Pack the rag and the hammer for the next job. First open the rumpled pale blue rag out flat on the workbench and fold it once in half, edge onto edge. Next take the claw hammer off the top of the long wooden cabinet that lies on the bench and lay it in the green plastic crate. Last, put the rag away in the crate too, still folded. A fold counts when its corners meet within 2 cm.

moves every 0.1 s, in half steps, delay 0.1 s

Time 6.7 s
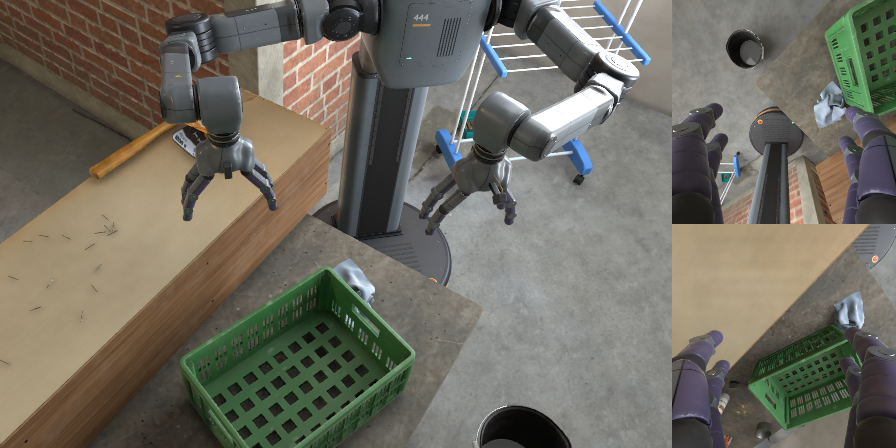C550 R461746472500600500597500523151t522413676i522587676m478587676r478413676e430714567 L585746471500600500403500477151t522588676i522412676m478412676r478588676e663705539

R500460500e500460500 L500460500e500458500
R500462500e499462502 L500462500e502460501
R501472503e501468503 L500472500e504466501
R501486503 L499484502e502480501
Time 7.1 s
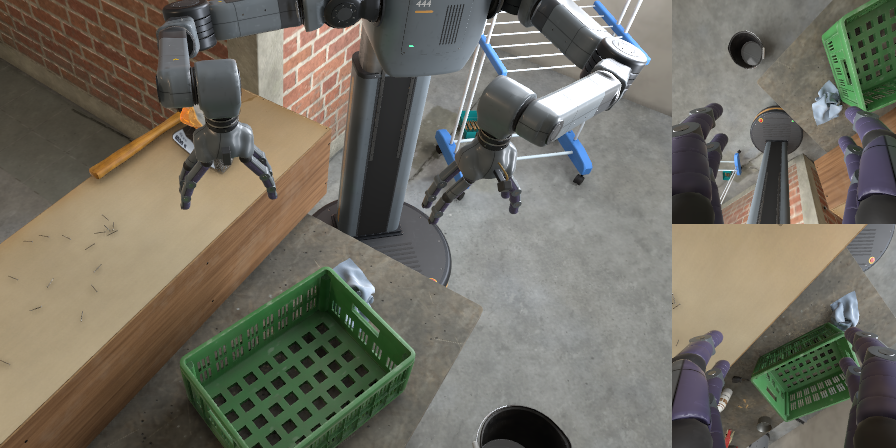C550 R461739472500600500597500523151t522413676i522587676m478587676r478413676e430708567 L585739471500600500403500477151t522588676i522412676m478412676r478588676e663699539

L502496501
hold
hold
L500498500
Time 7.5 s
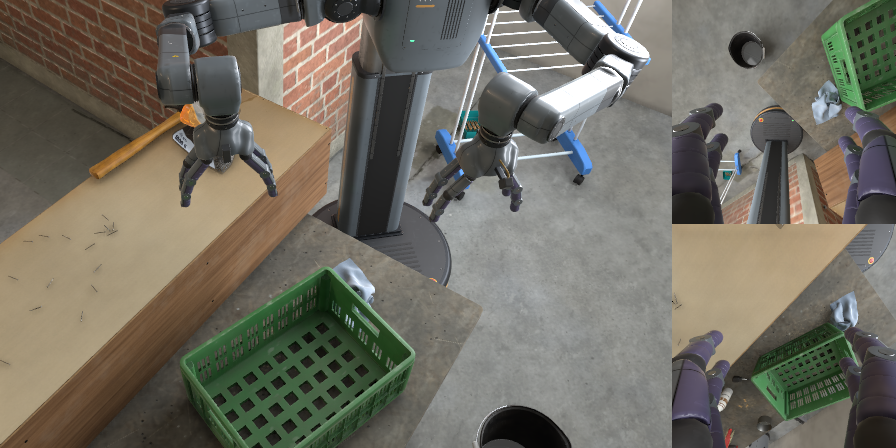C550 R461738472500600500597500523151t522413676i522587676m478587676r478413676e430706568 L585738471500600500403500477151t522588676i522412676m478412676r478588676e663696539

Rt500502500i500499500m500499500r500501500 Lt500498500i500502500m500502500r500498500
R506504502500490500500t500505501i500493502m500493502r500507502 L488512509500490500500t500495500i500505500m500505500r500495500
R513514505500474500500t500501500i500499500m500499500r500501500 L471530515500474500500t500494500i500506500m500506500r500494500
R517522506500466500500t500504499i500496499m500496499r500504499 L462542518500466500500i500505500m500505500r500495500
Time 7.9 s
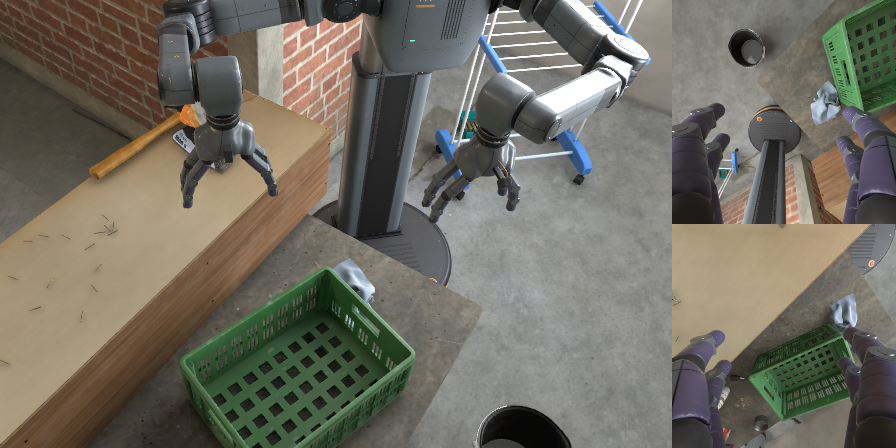C550 R462739473500600500595500532148t522416677i522583677m478583677r478417677e430706568 L582741472500600500405500468146t522583676i522417676m478417676r478583676e662698538

R517522506500464500500t500505499i500496499m500496499r500504499 L460544517500466500500t500496500i500506500m500506500r500494500
R517522506500464500500t500507501i500498501m500498501r500502501 L461544520500466500500t500491500i500510500m500510500r500490500
R519520507500464500500t500511503i500484504m500484504r500516504 L461544520500464500500t500491500i500506500m500506500r500494500
R518520509500464500500t500502500i500495500m500495500r500505500 L461544520500464500500t500492500i500510500m500510500r500490500
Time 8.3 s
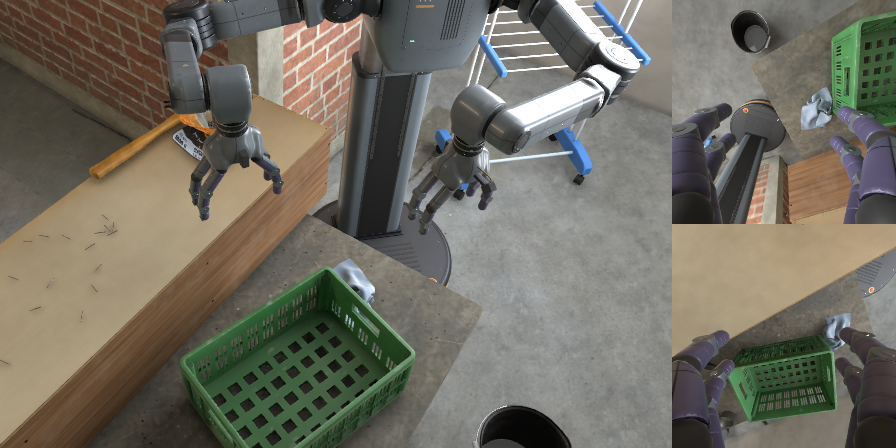C550 R466744474500600500583500556135t522424677i522578678m478578678r478422678e430709568 L574751476500600500417500444127t522573676i522427676m478427676r478573676e659703537

R518520509500464500500t500506499i500493498m500493498r500507498 L459544519500466500500t500494500i500506500m500506500r500494500
R519522507500466500500t500505498i500497497m500497497r500504497 L459542519499466502500t500494500i500511500m500511500r500489500
R517522506500466500500t500507500i500492499m500492499r500508499 L461544520499466502500t500494500i500505500m500505500r500495500
R518520509500464500500t500507500i500496500m500496500r500504500 L463544519500466500500t500493500i500511500m500511500r500489500
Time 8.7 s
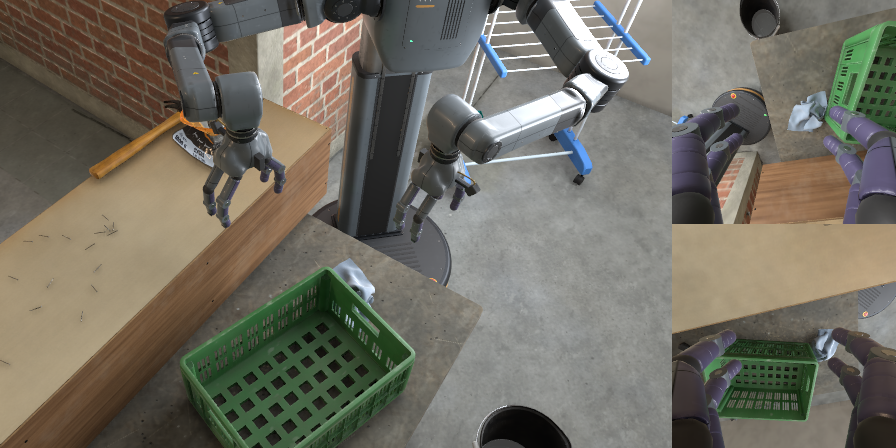C550 R469749475500600500565500576118t522431676i522568676m478568676r478432676e430711569 L565761480500600500435500424109t522565676i522437676m478437676r478563676e654707536

R518520509500464500500t500508500i500494500m500494500r500506500 L463544519500466500500t500493500i500506500m500506500r500494500
R517520506500464500500t500507500 L461544520500464500500t500493500i500511500m500511500r500489500
R517520506501466498500t500506500i500494500m500494500r500506500 L461546520500464500500t500493500i500506500m500506500r500494500
R517520506501466498500t500506500i500490500m500490500r500505500 L461546520499466502500t500493500i500512500m500512500r500488500
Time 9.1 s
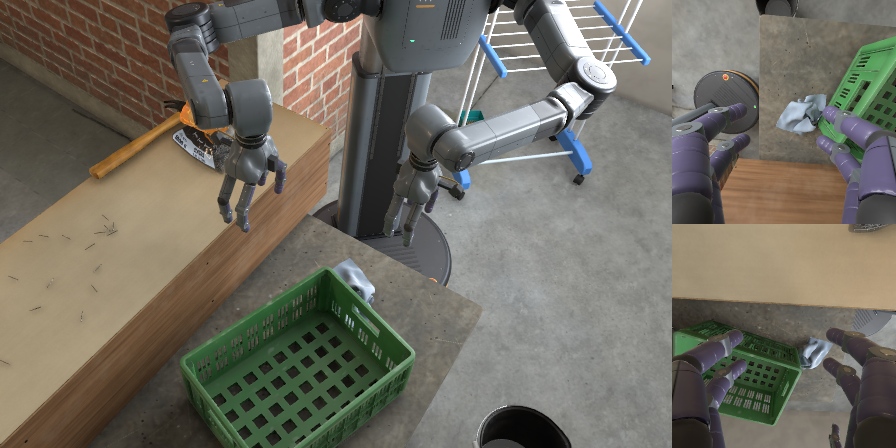C550 R473754477500600500541500591103t522440676i522562676m478562676r478438676e430713570 L556771485500600500458501409090t522556676i522447676m478447676r478553676e649713536

R516522508498464499500t500506500i500494500m500494500r500506500 L461544520499466502500t500493500i500506500m500506500r500494500
R518522509498464499500t500506500i500490500m500490500r500511500 L461544520500466500500t500493500i500512500m500512500r500488500
R518520509500464500500t500506500i500494500m500494500r500506500 L463542521500466500500t500489500i500506500m500506500r500494500
R519520507500464500500t500506500i500490500m500490500r500511500 L463544521500466500500t500488500i500512500m500512500r500488500
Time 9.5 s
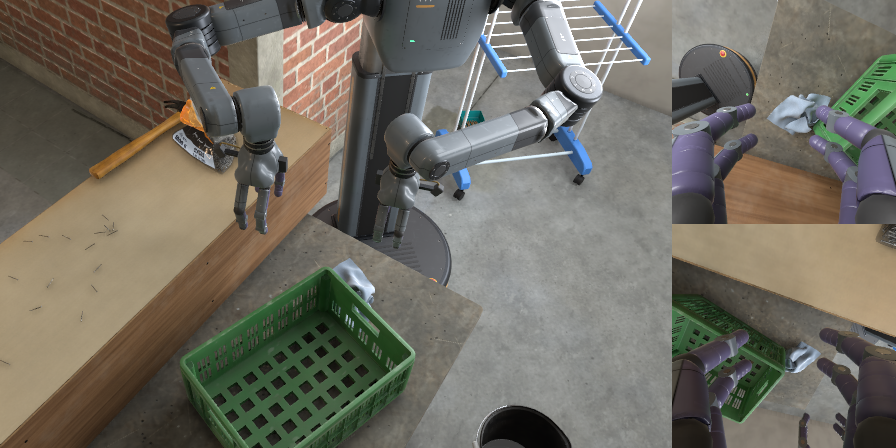C550 R476758478500600500518500598087t522447676i522553676m478553676r478447676e431715571 L549779488500600500480500402072t522548676i522457676m478457676r478543676e645716535

R519520507500466500500t500506500i500494500m500494500r500506500 L462544518498464499500t500488500i500507500m500507500r500493500
R516520508500466500500t500501500i500497500m500497500r500502500 L462544518498464499500t500488500i500512500m500512500r500488500
R516520508500464500500t500511498i500485498m500485498r500515498 L464544517499466502500t500495499i500508498m500508498r500492498
R519522507500464500500t500505500i500495500m500495500r500505500 L465546515499466502500t500498500i500502500m500502500r500498500
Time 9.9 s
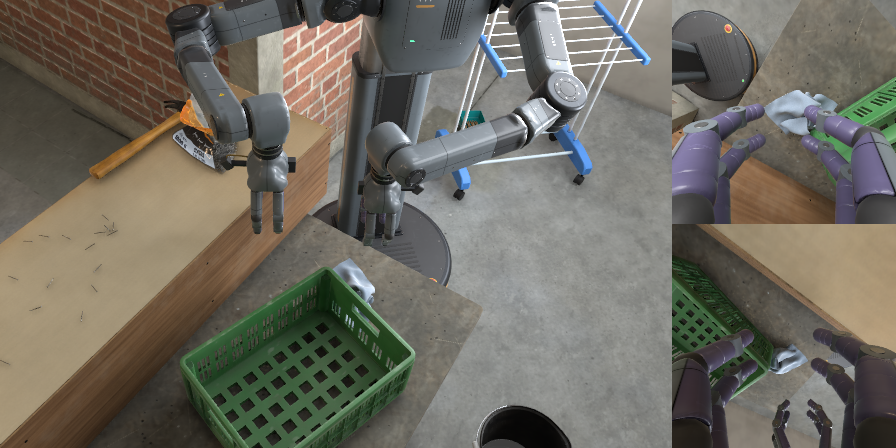C550 R480763479500600500491500600075t522453676i522546676m478546676r478453676e431715571 L540789492501600500507500400045t522532676i522468676m478468676r478532676e638721536

R519520507500466500500t500511500i500495500m500495500r500505500 L469548514500466500500t500495500i500505500m500505500r500495500
R519520507501466498500t500505501i500496501m500496501r500504501 L472556513500466500500t500495501
R517522506501464498500t500506500i500494500m500494500r500506500 L475562510499466502500t500495500i500505500m500505500r500495500
R517522506498464499500t500505500i500489500m500489500r500511500 L478566507499466502500t500496499i500505499m500505499r500495499e476536513
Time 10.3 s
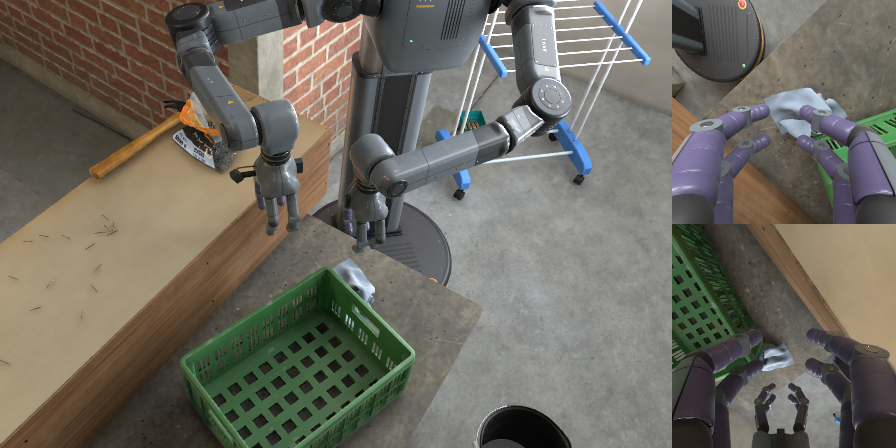C550 R484768481500600500461500592052t522464676i522536676m478536676r478463676e430714571 L533803495500600500536500407034t522527676i522474676m478474676r478526676e630729538

R519522507498464499500t500507500i500494500m500494500r500506500 L483570505498464499500t500484495i500521493m500521493r500479493e477538515
R519522507500464500500t500508500i500493500m500493500r500507500 L485570507498464499500t500498499i500502499m500502499r500498499
R517520506500466500500t500510497i500487496m500487496r500513496 L485568505499466502500t500502501i500496502m500496502r500504502
R513514505500476500500t500504500i500496500m500496500r500504500 L489548502499478502500
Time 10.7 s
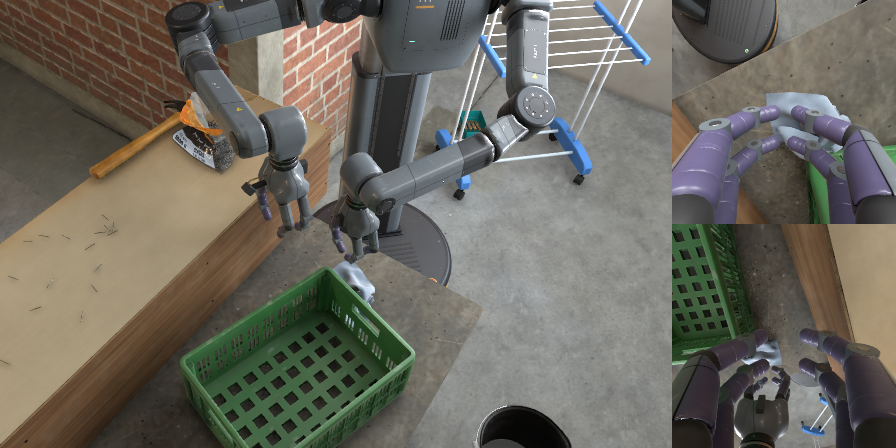C550 R488773482500600500438500578032t522474675i522526675m478526675r478474675e430713570 L529818497500600500560500420022t522522675i522481674m478481674r478519674e624736541

Rt500501500i500498500m500498500r500502500 L497520501
Rt500511497i500485496m500485496r500515496
Rt500500501i500501500m500501500r500499500
Rt500508498i500489497m500489497r500511497 L500498500500498500500
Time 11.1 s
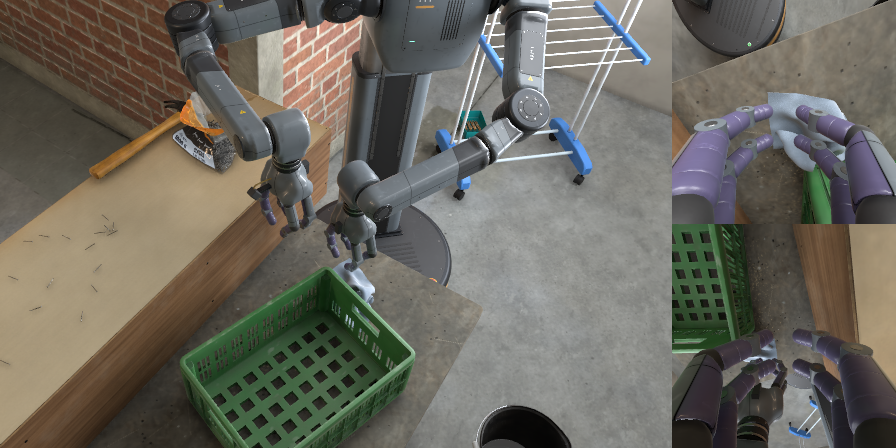C550 R489774482500600500434500576015t522482674i522515673m478515673r478484673e430713570 L529821497500600500563500422028t522523676i522476676m478476676r478524676e624737542

Rt500495502i500508503m500508503r500493503
L500508500500500500500
L499534502
L497552501
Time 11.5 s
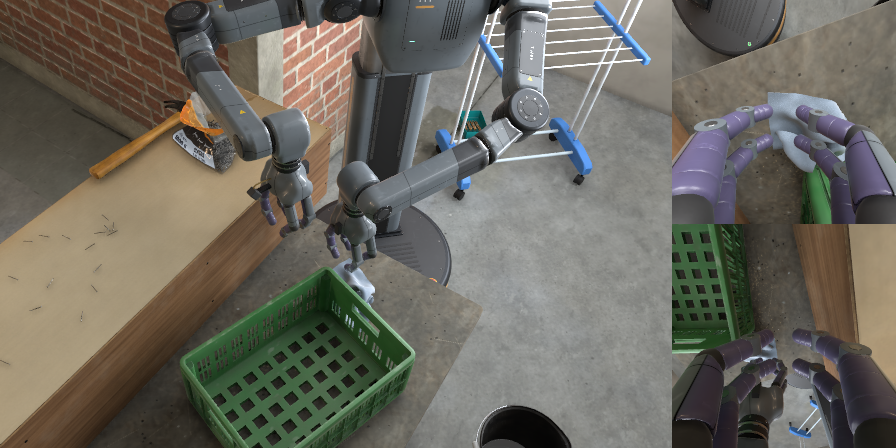C550 R489774482500600500435500576025t522478675i522521675m478521675r478479675e430713570 L529822496500600500563500422028t522523676i522476676m478476676r478524676e623738542

L497546501
L499532502
Rr500499500 L502526501
L502522501
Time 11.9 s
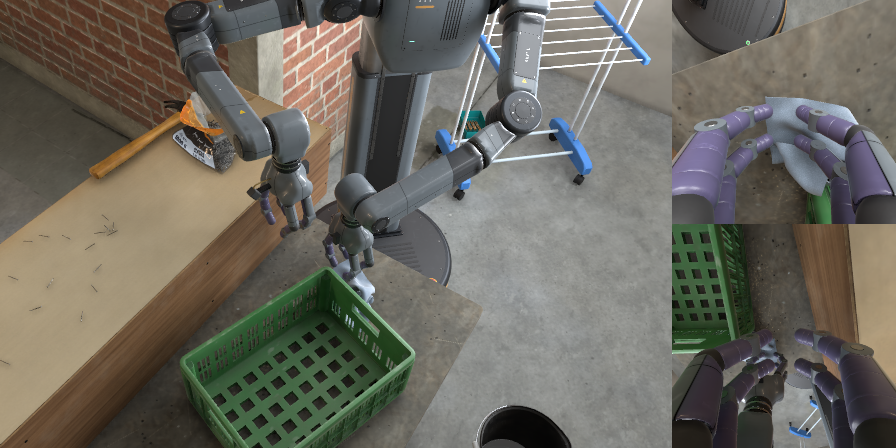C550 R489774482500600500435500576027t522477676i522523676m478523676r478477676e430713570 L528831497500600500563500422028t522523676i522476676m478476676r478524676e621741544

L502514501
hold
hold
hold
L500500500
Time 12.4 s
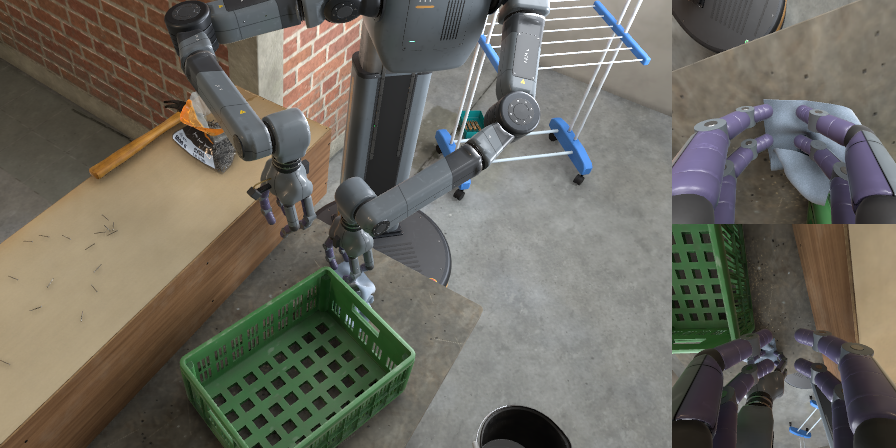C550 R489774482500600500435500576027t522477676i522523676m478523676r478476676e430713570 L528834497500600500563500422028t522523676i522476676m478476676r478524676e620742544

L500504500t500499500i500502500m500502500r500498500
L499506502t500498500i500505499m500505499r500495499
L500508500t500493498i500512496m500511496r500488496
Lt500488496i500518494m500518494r500482494
L502506501t500488496i500516494m500516494r500484494
R500500500 Li500509497m500510497r500490497
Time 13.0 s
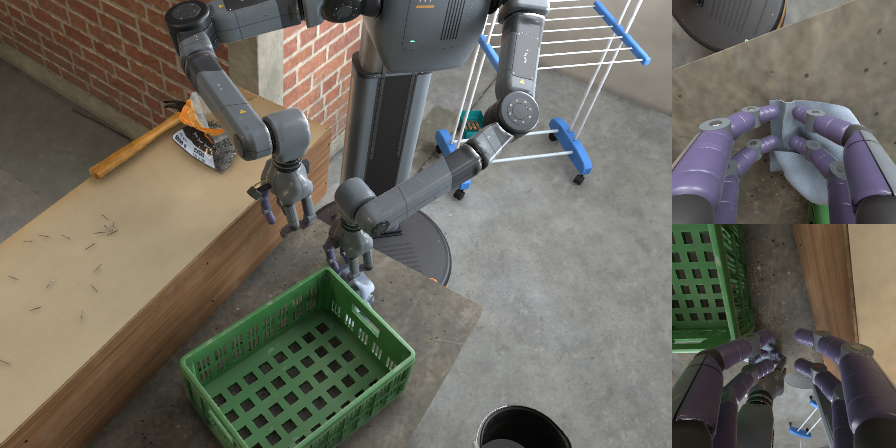C550 R489774482500600500435500576027t522477676i522523676m478523676r478476676e430713570 L528835497500600500563500422009t522516674i522488673m478487673r478513673e619742545

L502502501t500498501i500502501m500504500r500496500
L502504501t500501502i500498502m500501501r500499501
L502506501t500502502i500497502m500499501r500501501
Li500497502m500499501r500501501
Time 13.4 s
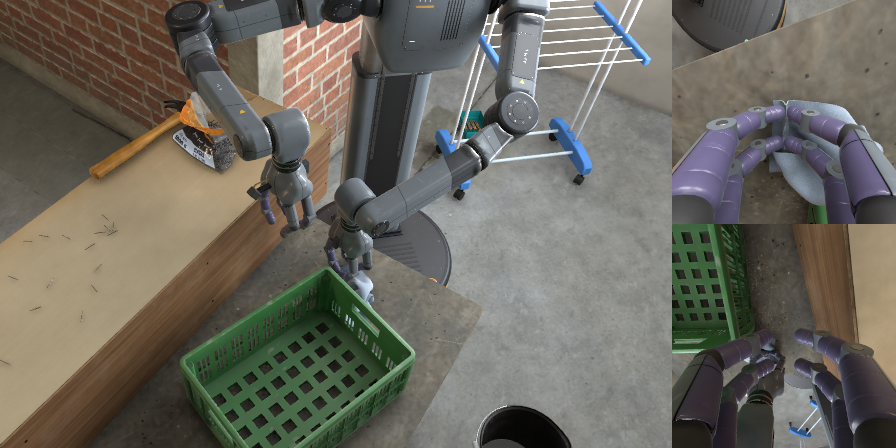C550 R489774482500600500435500576027t522477676i522523676m478523676r478476676e430713570 L528835497500600500563500422001t522512673i522491673m478490673r478510673e619742545

Lm500498501r500502501
Li500497501r500502501
Lt500504503i500496503m500496503r500503503
Lt500503501i500499501m500498501r500501501
Lt500497499i500506498m500506498r500493498
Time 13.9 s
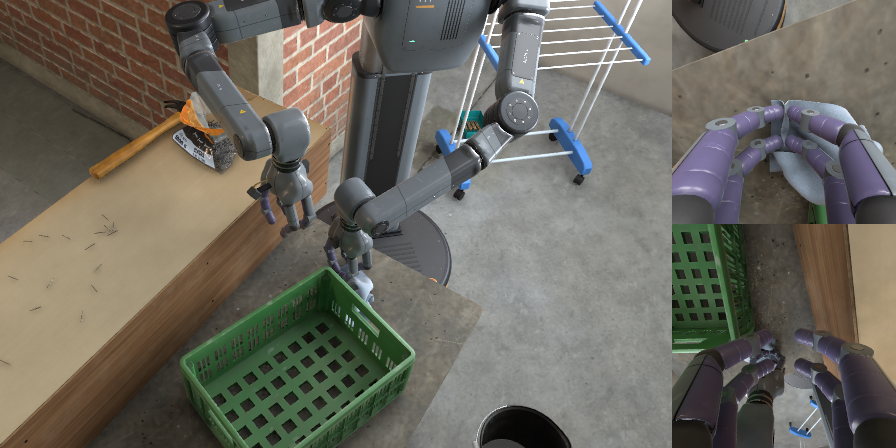C550 R489774483500600500435500576027t522477676i522523676m478523676r478476676e430713570 L528835497500600500563500422004t522513674i522490674m478489674r478511675e619742545

L503508499t500491497i500514494m500514494r500486494
L503506499t500491497i500514494m500514494r500486494
hold
Lt500492497
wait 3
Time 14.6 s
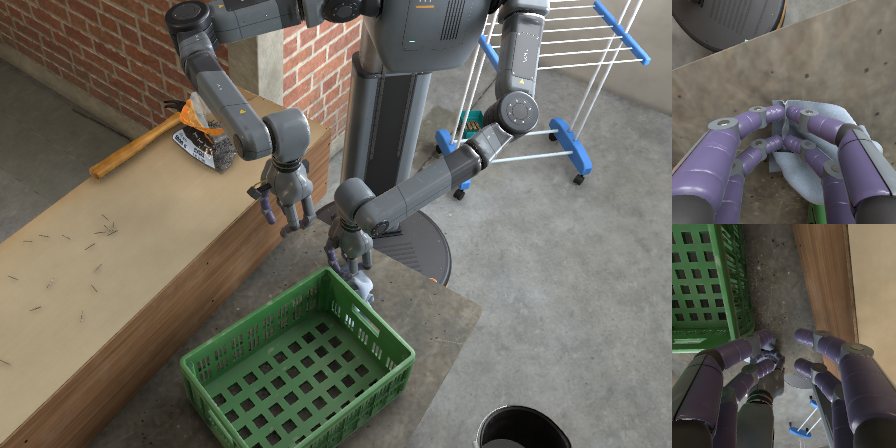C550 R489774482500600500435500576027t522477676i522523676m478523676r478476676e430713570 L528835497500600500563500422000t522511674i522492673m478491673r478509674e619742545

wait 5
L502496518
L504484537
L503480550499498502500r500486494
L506482555500494500500m500514495
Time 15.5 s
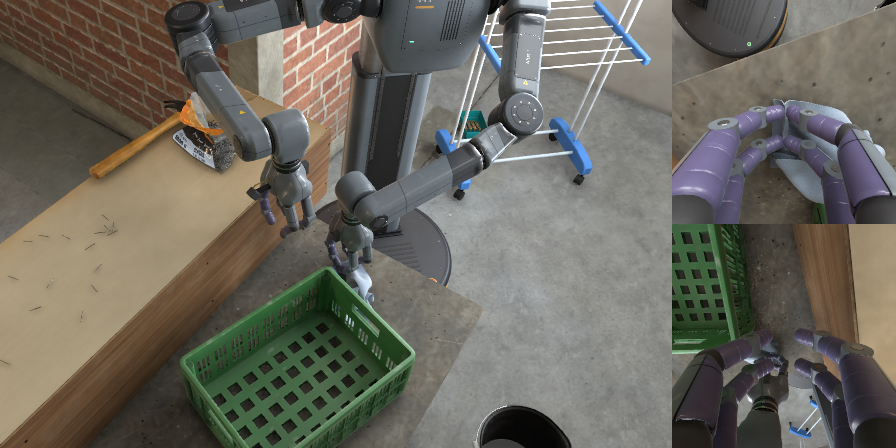C550 R489774482500600500435500576027t522477676i522523676m478523676r478476676e430713570 L529832503500600499563500423000t522511674i522492673m478491673r478509674e625743544

L506488560500490500500
L503494563502486501500i500513494m500514494
L503500567502484501500
L503500569502484501500i500514494
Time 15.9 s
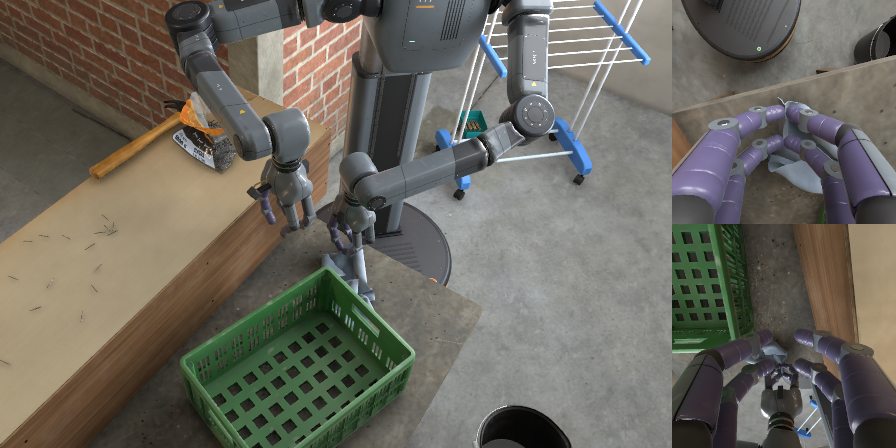C550 R489774482500600500435500576027t522477676i522523676m478523676r478476676e430713570 L530831517499600499571500429000t522511674i522492673m478491674r478509674e631745546

L504500572503484499500t500491497
L503500567501484498500
L502500541500490500500m500514494r500485493
L502500513
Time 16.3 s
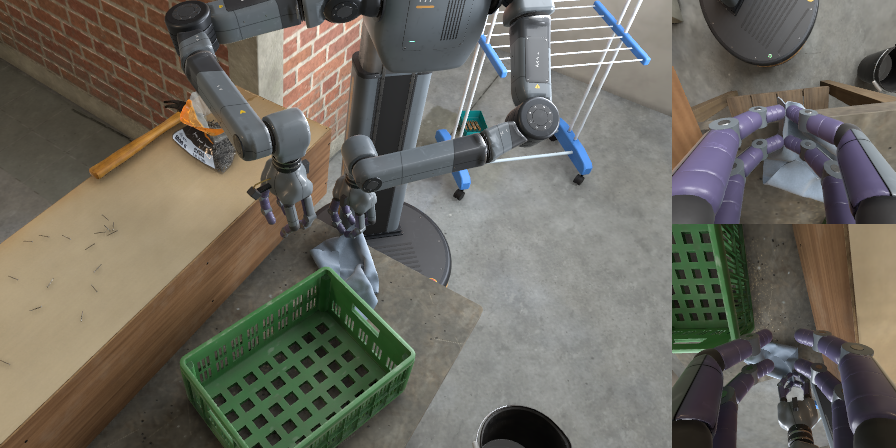C550 R489774482500600500435500576027t522477676i522523676m478523676r478476676e430713570 L531831530499600499578500437000t522510674i522492674m478491674r478509674e635747548

Lt500491496i500515494m500515494r500484493
hold
R502498501t500498500i500502500m500502500r500499500 L501496498i500515493
R508492496499508496500 L501476492500506500500t500490496m500515493
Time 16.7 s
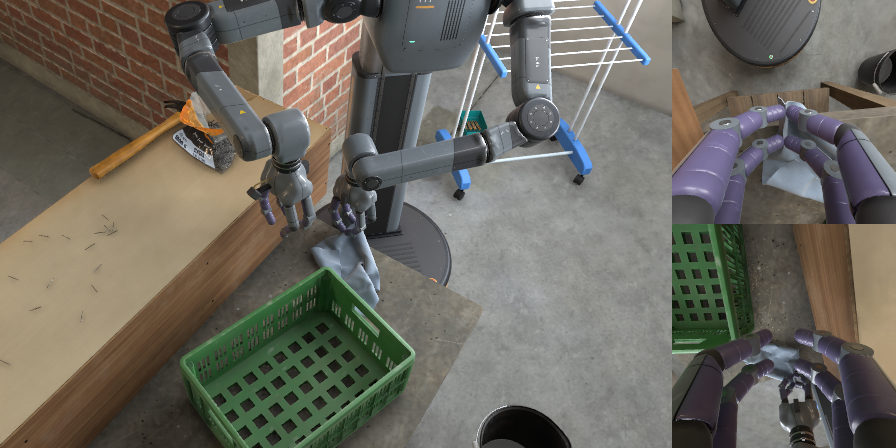C550 R489774482500600500435500576028t522476676i522523676m478523676r478476676e430713570 L531831530499600500578500437000t522511675i522492674m478492674r478509675e635747548

R513484492498516493500t500498500i500502500m500502500r500498500 L504452482500512500500i500515493
R517482489498520493500 L509440476500514500500
R517482489498520493500t500498500i500502500m500502500r500498500 L513438475503514499500
R517482489498520493500e499490496 L517434470501520498500
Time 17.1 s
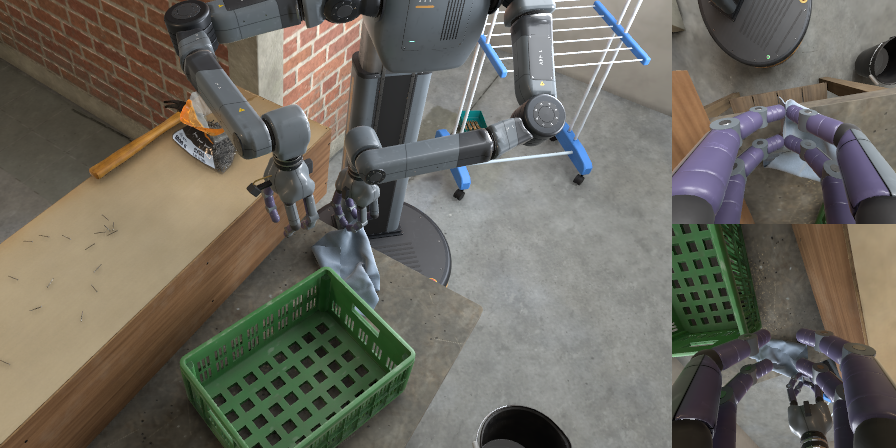C550 R492770480505600498446504584032t522474676i522526676m478526676r478474676e430712569 L532819526499600500571500430000t522511675i522492674m478492674r478509675e637742545

R519482490497520490500t500498500i500502500m500502500r500498500e502492494 L520432467500528500500
R517482489496520492500i500502500m500502500r500498500 L524428464500530500500
R518482492498520493500t500498500i500502500m500502500r500497500 L528426463500530500500
R518482492498520493500i500502500m500502500r500498500 L527424461500530500500
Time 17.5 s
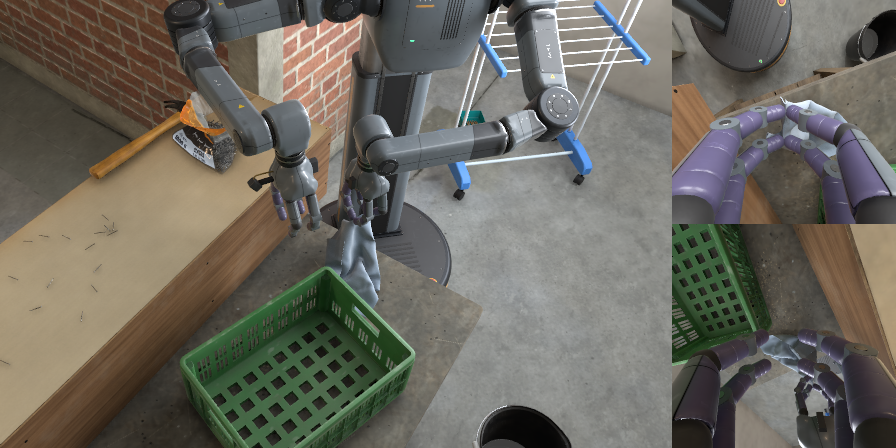C550 R496766478510599496460508591037t522472676i522528676m478528676r478472676e430709568 L537803518499600500554500416000t522511675i522492674m478492674r478509675e642733541

R519482490497520490500t500498500i500502500m500502500r500498500 L529424461501530498500
R519482490497520490500 L528424463501530498500
R518484492498520493500t500498500i500502500m500502500r500498500 L528424463500530500500
R518484492498518493500 L529422461500530500500
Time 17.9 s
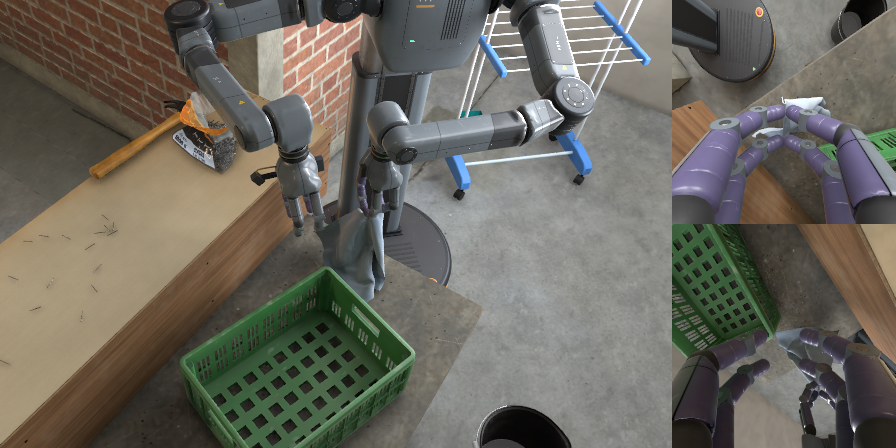C550 R500763476515599492473512596040t522470676i522530676m478530676r478470676e431710568 L542788511499600500536500407000t522511675i522492674m478492674r478509675e645726539

R522486493498518493500t500498500i500502500m500502500r500498500 L531422460500530500500
R524486494499520491500i500502500m500502500 L533426457500530500500
R526484492499520491500t500498500i500502500m500502500r500498500 L537434456501530498500
R528486493499516491500i500502500m500502500 L536450460501526498500
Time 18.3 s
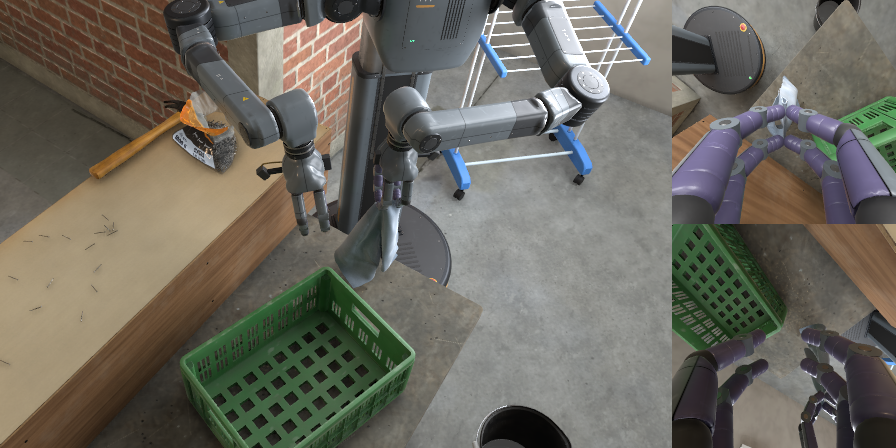C550 R505760474519597489490514599045t522468676i522532676m478532676r478468676e431707566 L550770500499600500511500401000t522511675i522492674m478492674r478509675e650715537

R530484494500514494500e502490488 L534464464500522500500
R532488494500512494500e507520486 L536470464500520500500
R538486495501512492500t500499500i500501500m500501500r500498500e516550480 L543464458500522500500
R548486496502516490500 L551456448500528500500
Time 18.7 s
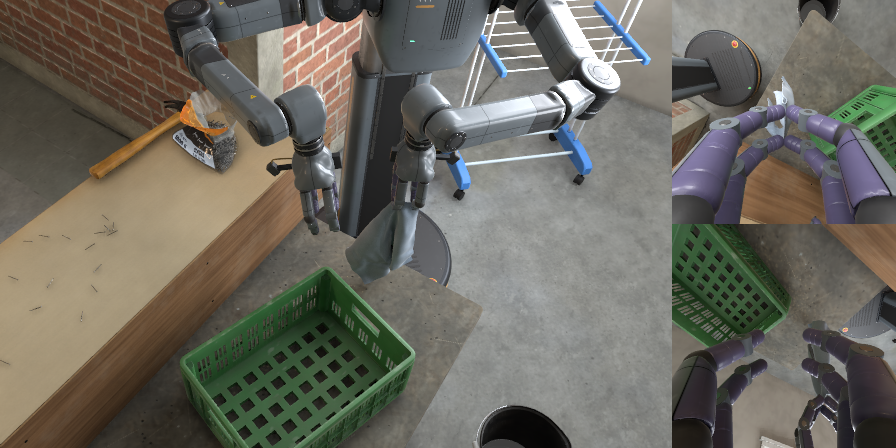C550 R512757473523596487501514599048t522467676i522534676m478534676r478467676e432711563 L558762492499600500494500400000t522511675i522492674m478492674r478509675e654711537

R555484494502520490500t500498500i500502500m500502500r500498500 L558452440498534499500
R557486495502520490500 L563450438498536499500
R559486496502520490500t500498500i500502500m500502500r500498500 L565450436500534500500
R556484497502520490500 L565450438500534500500
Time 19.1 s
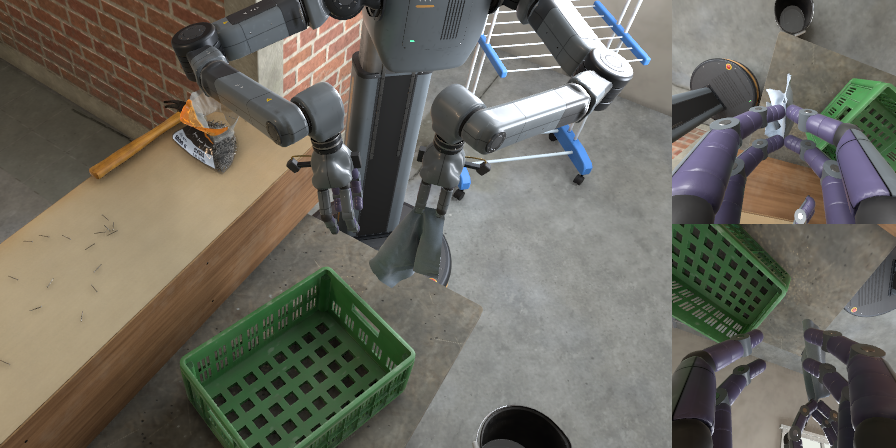C550 R525753471528595484517512598051t522465676i522535676m478535676r478465676e438721556 L572751478499600500468500405000t522511675i522492674m478492674r478509675e658704537

R556482497502520490500t500498500i500502500m500502500r500498500 L562450440498536499500
R556484499502520488500 L560448439498536499500
R558484500502520488500t500498500i500502500m500502500r500498500 L560450439500534500500
R558486498502520490500i500502500m500502500 L560450439498534499500
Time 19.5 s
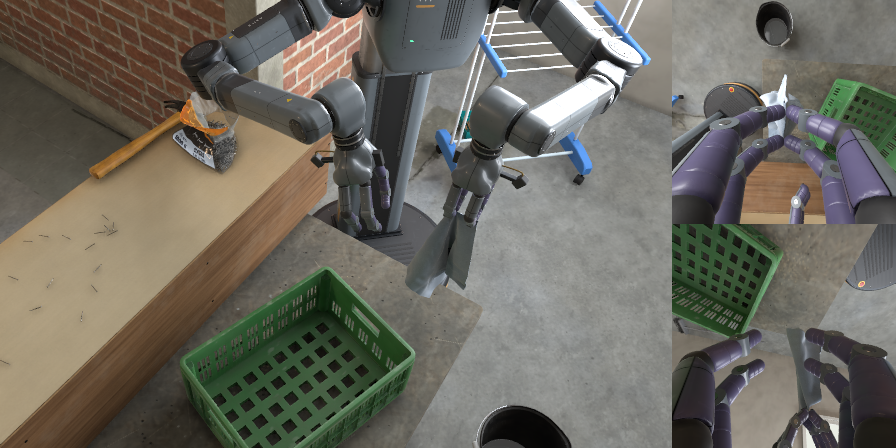C550 R536750471533593481531508595055t522463676i522537676m478537676r478463676e442725552 L583742466499600500447500415000t522511675i522493674m478492674r478509675e659698537

R559484496502520490500t500498500i500503500m500503500r500498500 L561452437498536499500
R558484498500520487500i500502500m500502500r500498500 L560452439498536499500
R543488499501514492500 L547462453498526499500
R519494500499506496500 L521480478498512499500
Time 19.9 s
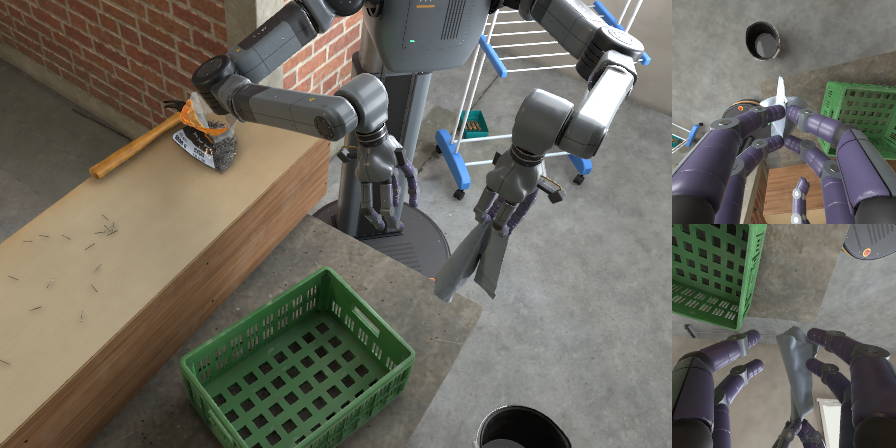C550 R549747470537590477546504589059t522461676i522539676m478539676r478461676e450731544 L597730452499600501426500433000t522511675i522493674m478492674r478509675e656690536

hold
hold
hold
L502500501
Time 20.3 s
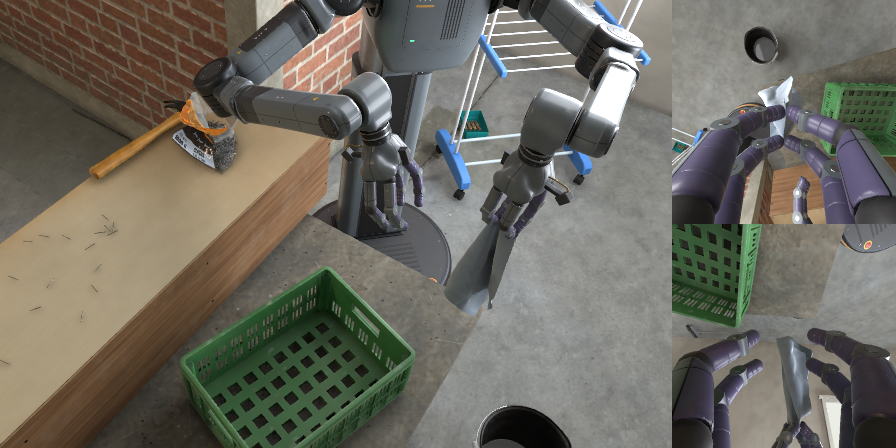C550 R550747470537590476546504589059t522461676i522539676m478539676r478461676e450732544 L597730451499600500425500434000t522511675i522493674m478492674r478509675e656689536

R503500499
L504500501
L502500501r500484493
hold
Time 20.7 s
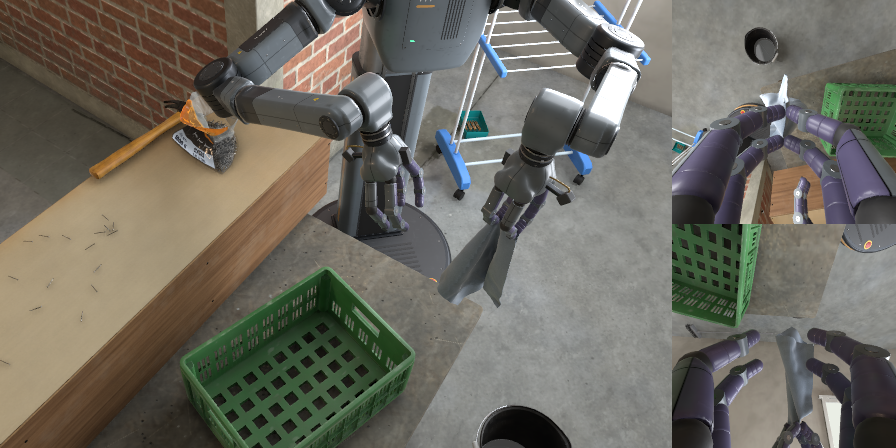C550 R550747469537590476546504589059t522461676i522539676m478539676r478461676e450732544 L598730451499600500425499434000t522511675i522493674m478492674r478509675e656689536

hold
hold
hold
hold
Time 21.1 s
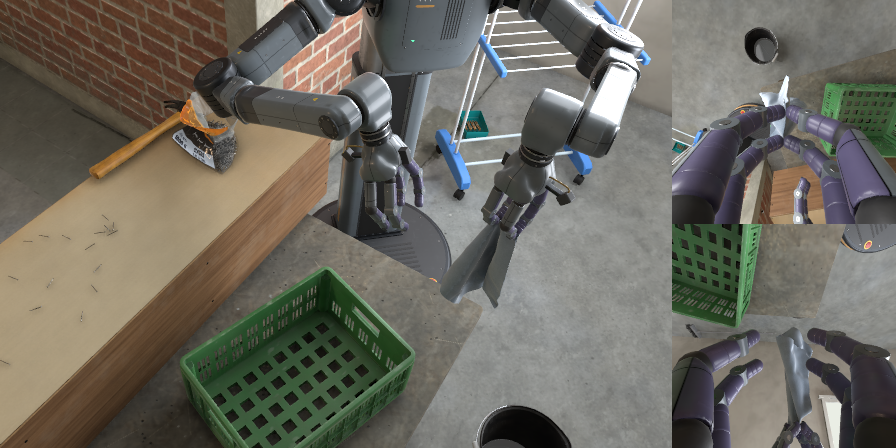C550 R550747469537590476546504589059t522461676i522539676m478539676r478461676e450732544 L598730451499600500425499434000t522511675i522493674m478492675r478508675e656689536

hold
Re494490500
Re483470500
Re478458501
